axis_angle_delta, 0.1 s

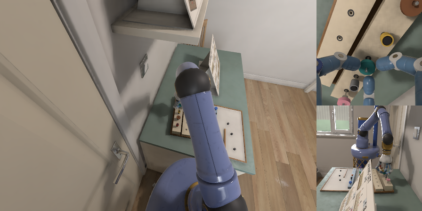R 554 186 80, 0 0 -100, -10 99 0, 26, tips 0 -23 132, 18 9 132, -18 10 133. Base. Camera 11 172 782, 57 17 -80, 28 -96 0

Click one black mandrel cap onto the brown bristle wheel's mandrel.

position: 0.0 0.0 0.0; gripper: 3.4; thumb: 0.0 -0.2 0.0; index: 0.4 0.3 0.0; middle: -0.3 0.2 0.0
